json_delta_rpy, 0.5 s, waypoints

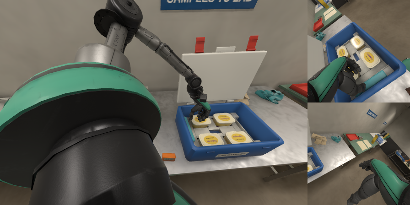R 545 -209 1486, 0 0 -100, 100 0 0, 96, tips 15 -12 123, 21 106 124, 4 106 125, -13 107 122, -28 104 102. L 406 279 1010, -27 -1 -96, -85 47 23, 36, tips 15 -21 124, 20 -72 125, 4 -72 126, -13 -73 122, -28 -75 109. Base. Head 62 42. Camera 46 76 1448, 34 66 -68, 88 -47 -1

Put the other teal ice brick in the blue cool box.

{"right": {"position": {"x": 1.4, "y": -1.8, "z": -0.9}, "rotation": {"roll": 0.1, "pitch": 0.1, "yaw": 0.0}}, "left": {"position": {"x": 1.0, "y": -1.4, "z": -0.2}, "rotation": {"roll": 0.1, "pitch": 0.1, "yaw": 0.0}, "thumb": {"thumb_x": -0.3, "thumb_y": 0.1, "thumb_z": 0.0}, "index": {"index_x": 0.0, "index_y": -0.1, "index_z": 0.0}, "little": {"little_x": 0.0, "little_y": 0.6, "little_z": -0.1}}, "base": {"forward": 41.6, "left": -57.2, "turn_left": 8.1}, "head": {"pan": -0.1, "tilt": 0.0}}
